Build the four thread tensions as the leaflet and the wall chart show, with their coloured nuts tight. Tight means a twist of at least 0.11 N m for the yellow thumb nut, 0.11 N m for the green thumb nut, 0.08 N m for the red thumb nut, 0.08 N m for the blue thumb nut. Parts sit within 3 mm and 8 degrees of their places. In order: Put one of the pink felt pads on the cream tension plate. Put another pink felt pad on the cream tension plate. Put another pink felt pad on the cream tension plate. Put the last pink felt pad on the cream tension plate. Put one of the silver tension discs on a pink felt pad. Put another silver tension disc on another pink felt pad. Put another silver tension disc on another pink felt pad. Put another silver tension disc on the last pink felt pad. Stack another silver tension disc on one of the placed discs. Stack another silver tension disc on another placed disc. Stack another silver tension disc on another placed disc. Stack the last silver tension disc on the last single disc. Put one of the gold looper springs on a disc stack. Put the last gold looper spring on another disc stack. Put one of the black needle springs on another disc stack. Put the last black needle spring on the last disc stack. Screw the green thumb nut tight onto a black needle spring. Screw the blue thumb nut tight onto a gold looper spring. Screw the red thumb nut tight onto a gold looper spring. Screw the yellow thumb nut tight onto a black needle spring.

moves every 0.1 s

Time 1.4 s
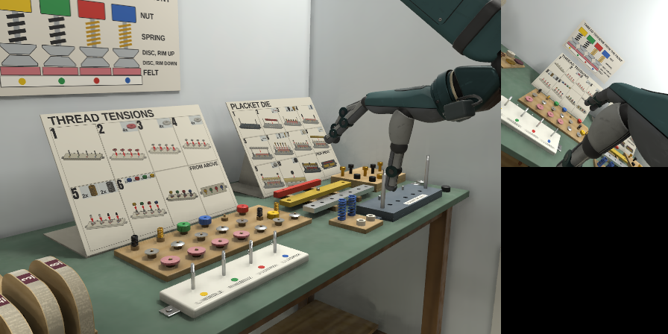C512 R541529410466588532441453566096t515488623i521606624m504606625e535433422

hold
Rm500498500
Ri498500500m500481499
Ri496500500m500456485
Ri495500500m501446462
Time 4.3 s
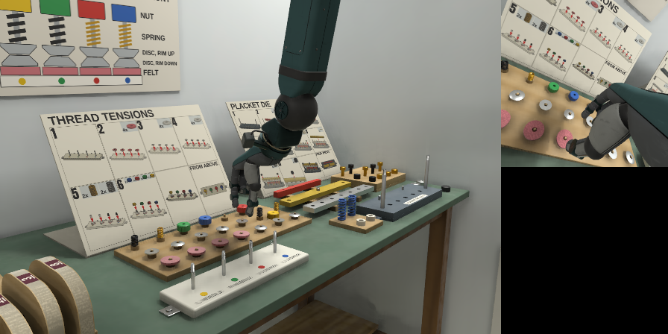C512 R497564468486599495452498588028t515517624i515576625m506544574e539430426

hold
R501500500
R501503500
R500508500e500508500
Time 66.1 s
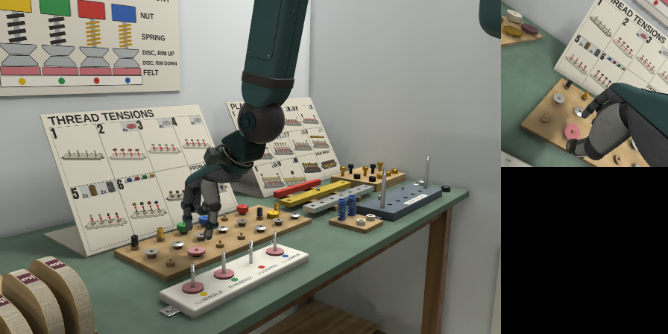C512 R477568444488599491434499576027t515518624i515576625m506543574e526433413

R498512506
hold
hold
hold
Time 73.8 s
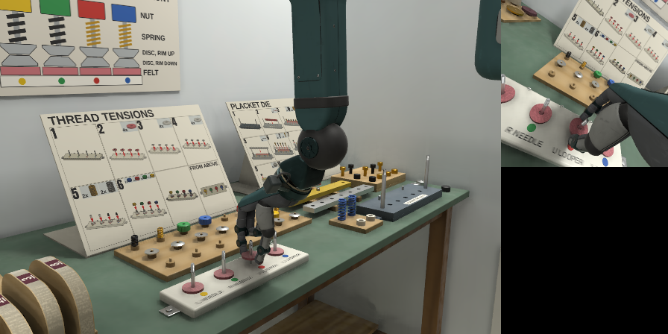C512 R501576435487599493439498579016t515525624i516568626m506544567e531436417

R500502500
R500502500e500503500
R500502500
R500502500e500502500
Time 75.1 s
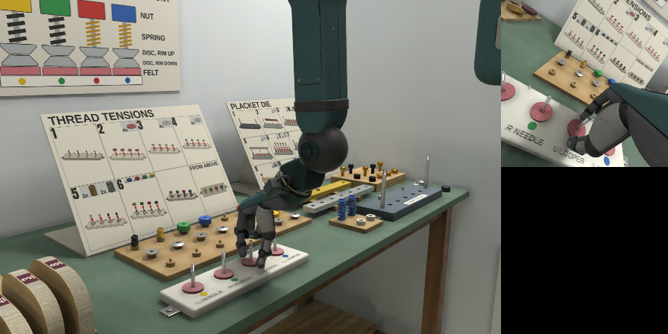C512 R501577435487599493439498579021t515522624i515571626m506544567e531438417

Ri500504500m500500505
Rm500500505
hold
hold
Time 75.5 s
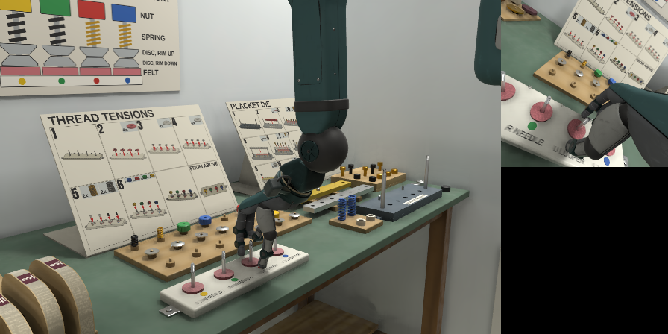C512 R501577435487599493439498579028t515517624i515577626m506543573e531438417

R500495500i500499500m500500501
R500485500
R500476500
R500472500
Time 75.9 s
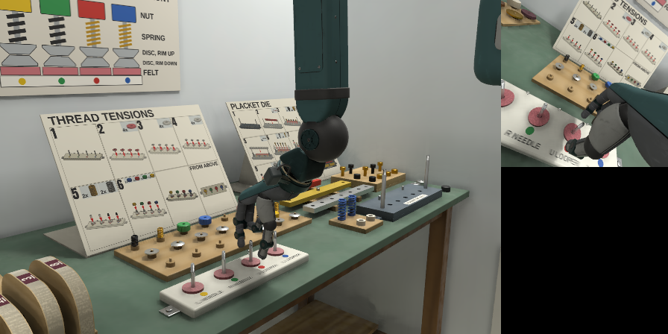C512 R501571435487599493439498579028t515517624i515576626m506543574e532432416

R500476500
R500488500
hold
hold
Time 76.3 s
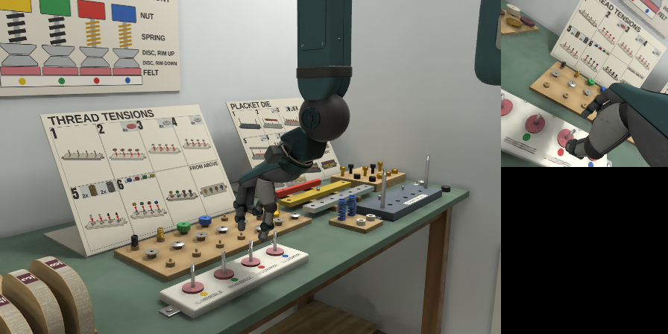C512 R501565435487599493439498579028t515517624i515576626m506543574e533426414

hold
Rt500498500i500504500
Rt500489501i500513501
Rt500479501i500522500
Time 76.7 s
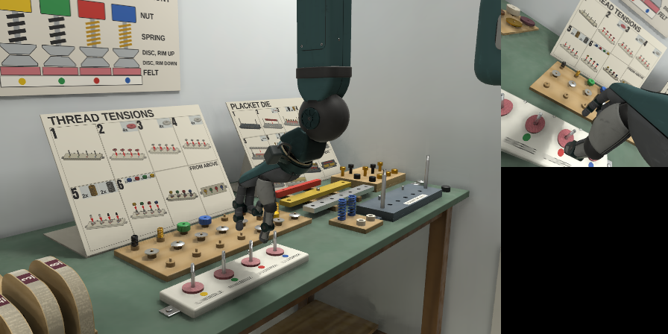C512 R501565435487599493439498579034t515514625i515581626m506543574e533426414

Rt500475499i500524498
Rt500482497i500516497
hold
hold
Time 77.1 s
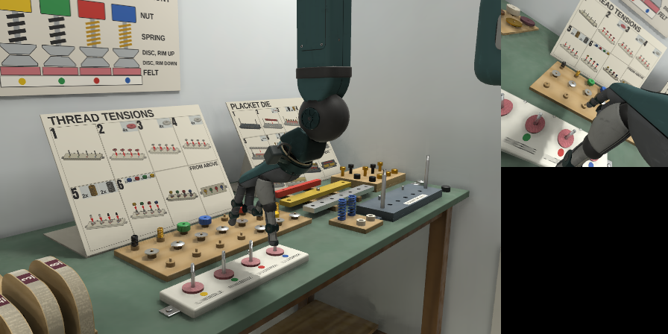C512 R501565435487599493439498579071t515489623i515605624m506543574e533426414

hold
hold
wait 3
R500497509500502500500t500513502i500487502
R501495520499504500500t500517500i500483500
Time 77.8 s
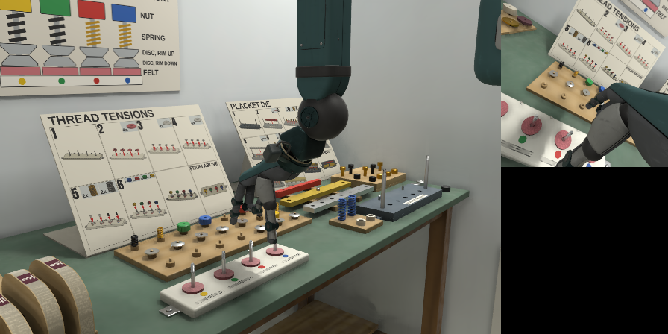C512 R501564438487599493441498581060t515495624i515597625m506543574e534426415

R504495531499506499500t500514498i500486497
R506495540499507499500t500510492i500488486
R507497545500508500500t501511485i501489484
R507499548500508500500t501510486i501490488
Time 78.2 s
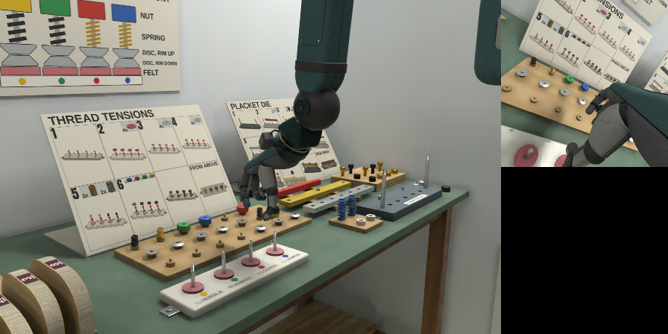C512 R504563455487599493450499587033t516513613i516578610m506543574e540425420

R506505549500508499500t501511490
R505511548500507500500t500504496
R506517544500506500500t500503498i500499499
R507520537500505500500t500503499i501497499m500500498
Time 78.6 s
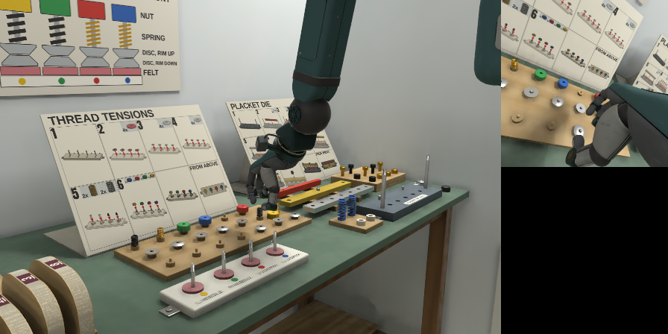C512 R505568474487599493459500591025t516519606i516574608m506543574e545432428

R506522524501503500500i500497500m500500501
R504520512t500501500i500498500m499500500
R502512505t500501500m500500501
R502505501500501500500t500499500i500498499m500500499
